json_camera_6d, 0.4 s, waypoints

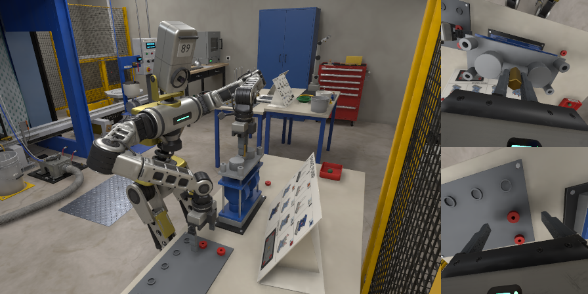R -58 306 943, 1 92 39, 47 -35 81, 108. L 86 13 1054, 1 92 38, 45 -35 82, 24. Base. Camera 696, -1 -92 -39
{"right": {"position": [-0.058, 0.306, 0.943], "rotation": [-0.884, -0.175, 0.433, 0.467, -0.345, 0.814], "gripper": 0.108}, "left": {"position": [0.086, 0.013, 1.054], "rotation": [-0.895, -0.162, 0.416, 0.446, -0.349, 0.824], "gripper": 0.024}, "base": [0.000, 0.000, 0.000]}

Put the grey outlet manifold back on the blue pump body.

{"right": {"position": [-0.058, 0.306, 0.943], "rotation": [-0.884, -0.174, 0.433, 0.467, -0.345, 0.814], "gripper": 0.108}, "left": {"position": [0.085, 0.021, 1.058], "rotation": [-0.895, -0.161, 0.416, 0.446, -0.350, 0.824], "gripper": 0.000}, "base": [0.000, 0.000, 0.000]}
